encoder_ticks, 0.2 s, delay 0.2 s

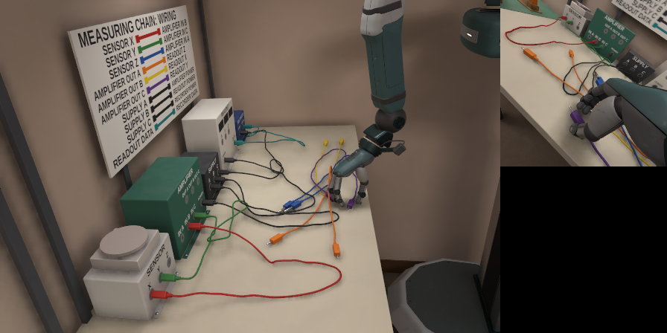R joints -34 80 110 -49 19, 408 266 18, -7 19 -98, 95 32 0, 29, tips 15 25 124, 24 69 125, 7 69 125. Torso joints 849. Base. Camera 353 1159 567, 31 -84 -44, -95 -30 -9
1661,2958,3305,1493,2267,29,15,25,124,24,69,125,7,69,125,849,0,0,2048

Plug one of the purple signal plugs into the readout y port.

1661,2963,3301,1490,2268,16,15,34,124,24,60,125,7,61,125,848,0,0,2048
